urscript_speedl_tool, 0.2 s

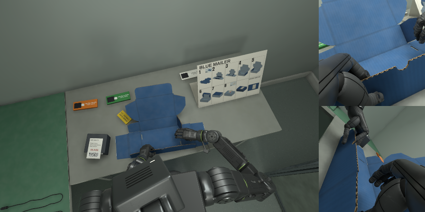R 95 1095 274, -39 91 13, -90 -40 15, 54, tips 13 6 104, 17 72 105, 4 73 105, -10 74 102, -23 76 91. L -66 1105 204, 46 88 13, 15 7 -99, 0, tips 14 -26 103, 17 -36 103, 4 -35 102, -10 -39 102, -23 -40 91. Base. Camera 1947, -3 92 40, 100 3 0

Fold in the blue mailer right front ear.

speedl(in_tool([-0.008, -0.199, -0.088, -0.53, -0.25, 0.71]), a=5) # right
rq_move(149) # right
set_thumb([0.000, 0.024, 0.000]) # right
set_index([0.000, -0.029, 0.000]) # right
set_middle([0.000, -0.030, 0.000]) # right
set_ring([0.000, -0.028, 0.000]) # right
set_little([0.000, -0.033, 0.001]) # right
speedl(in_tool([-0.003, 0.002, 0.001, 0.01, 0.00, -0.04]), a=5) # left
rq_move(255) # left
set_thumb([-0.005, 0.001, 0.000]) # left
set_index([0.000, 0.000, 0.000]) # left
set_middle([0.004, 0.009, -0.002]) # left
set_ring([0.000, 0.000, 0.000]) # left
set_little([0.000, 0.000, 0.000]) # left
set_base([0.000, 0.000, 0.00])
